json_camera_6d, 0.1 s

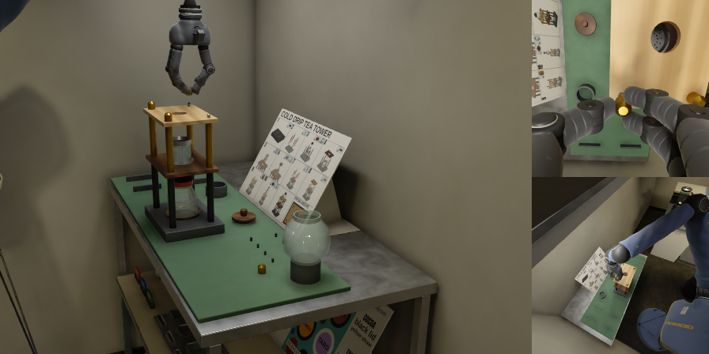R -205 -246 1636, -4 96 29, -91 9 -40, 6, tips 0 -16 177, 15 12 177, -15 13 178. Base. Camera 643, 1 -95 -31
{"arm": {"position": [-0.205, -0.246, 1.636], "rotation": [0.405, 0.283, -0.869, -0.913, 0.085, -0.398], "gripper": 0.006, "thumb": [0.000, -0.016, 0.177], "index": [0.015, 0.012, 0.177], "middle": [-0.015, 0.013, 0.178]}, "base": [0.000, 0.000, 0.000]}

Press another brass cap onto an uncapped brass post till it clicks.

{"arm": {"position": [-0.206, -0.239, 1.640], "rotation": [0.406, 0.286, -0.868, -0.913, 0.088, -0.398], "gripper": 0.000, "thumb": [0.000, -0.009, 0.174], "index": [0.015, 0.007, 0.176], "middle": [-0.015, 0.009, 0.176]}, "base": [0.000, 0.000, 0.000]}
